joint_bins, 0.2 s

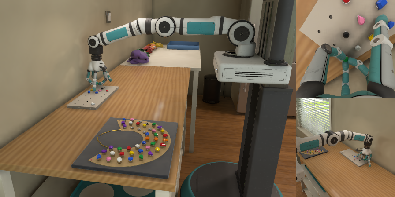R joints 4 80 28 0 71 2, 820 -56 26, 3 0 -100, 99 -11 3, 10, tips 0 -12 131, 102 -33 139, 8 11 132, -8 10 132, -103 -33 138. Torso joints 672. Base. Camera 260 1251 444, 18 -92 -34, -98 -19 -1

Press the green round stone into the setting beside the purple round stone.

128 122 131 128 130 128 0 128 128 128 126 129 129 128 128 128 128 128 128 132 129 130 128 128 128 128
